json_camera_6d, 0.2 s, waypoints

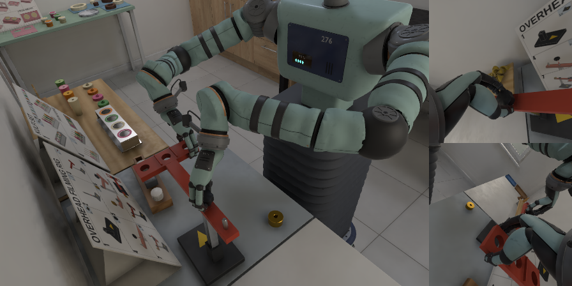R -75 12 823, 9 76 64, 55 50 -67, 51, tips 13 8 104, 20 71 105, 5 71 105. L -21 116 645, 10 76 64, 34 -63 70, 29, tips 14 -17 104, 20 -59 105, 5 -58 105. Base. Camera 761, -9 -76 -64
{"right": {"position": [-0.075, 0.012, 0.823], "rotation": [0.833, -0.412, 0.370, 0.546, 0.501, -0.671], "gripper": 0.051, "thumb": [0.013, 0.008, 0.104], "index": [0.020, 0.071, 0.105], "middle": [0.005, 0.071, 0.105]}, "left": {"position": [-0.021, 0.116, 0.645], "rotation": [-0.936, -0.149, 0.319, 0.338, -0.633, 0.696], "gripper": 0.029, "thumb": [0.014, -0.017, 0.104], "index": [0.020, -0.059, 0.105], "middle": [0.005, -0.058, 0.105]}, "base": [0.000, 0.000, 0.000]}

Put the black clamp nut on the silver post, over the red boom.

{"right": {"position": [-0.075, 0.012, 0.822], "rotation": [0.834, -0.411, 0.369, 0.545, 0.499, -0.674], "gripper": 0.036, "thumb": [0.014, 0.027, 0.102], "index": [0.019, 0.061, 0.104], "middle": [0.005, 0.060, 0.103]}, "left": {"position": [-0.021, 0.117, 0.645], "rotation": [-0.706, -0.407, 0.580, 0.702, -0.509, 0.498], "gripper": 0.014, "thumb": [0.016, -0.045, 0.095], "index": [0.018, -0.045, 0.101], "middle": [0.005, -0.044, 0.100]}, "base": [0.000, 0.000, 0.000]}
